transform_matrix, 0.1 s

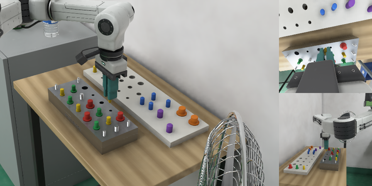R 699 -11 891, 0 0 -100, 0 -100 0, 11. Base. Camera 120 -883 1560, 52 66 -54, 80 -59 5
matrix: 1.000 0.000 0.000 0.699 0.000 -1.000 0.000 -0.011 0.000 0.000 -1.000 0.891; gripper: 0.011
base: 0.000 0.000 0.000

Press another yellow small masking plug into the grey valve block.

matrix: 1.000 -0.001 -0.001 0.692 -0.001 -1.000 -0.002 -0.026 -0.001 0.002 -1.000 0.888; gripper: 0.000
